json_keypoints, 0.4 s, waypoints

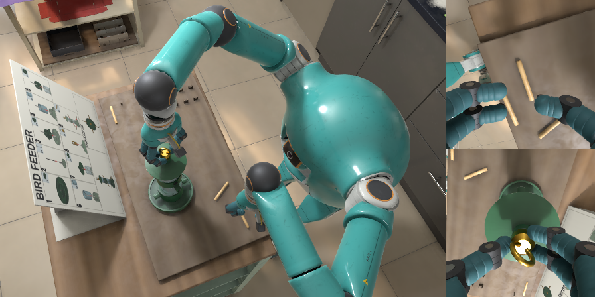R 529 -32 262, 0 1 -100, 96 28 0, 15, tips 0 -17 145, 12 15 146, -12 16 147. L 360 126 85, 0 0 -100, 95 -30 0, 24, tips 0 21 130, 12 -20 130, -12 -20 131. Base. Camera 597 357 1019, -23 -41 -88, -93 37 7
{"right": {"points": [529.4, -33.6, 382.4, 512.3, -37.2, 262.5, 545.6, -27.4, 262.4], "thumb": [0.0, -16.5, 145.2], "index": [11.5, 14.7, 146.1], "middle": [-11.5, 15.8, 146.5]}, "left": {"points": [359.9, 125.5, 204.9, 380.8, 119.2, 84.8, 338.5, 132.6, 84.9], "thumb": [0.0, 21.3, 129.7], "index": [11.5, -20.2, 130.1], "middle": [-11.5, -20.0, 130.7]}, "base": [0.0, 0.0, 0.000]}

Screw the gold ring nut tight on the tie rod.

{"right": {"points": [529.9, -32.1, 379.0, 520.5, -25.5, 259.2, 538.0, -36.0, 258.9], "thumb": [0.0, 8.1, 132.6], "index": [11.5, -3.0, 138.5], "middle": [-11.5, -4.6, 138.0]}, "left": {"points": [360.1, 125.5, 204.8, 380.9, 119.3, 84.7, 338.6, 132.6, 84.9], "thumb": [0.0, 21.3, 129.8], "index": [11.5, -20.5, 130.2], "middle": [-11.5, -20.3, 130.5]}}
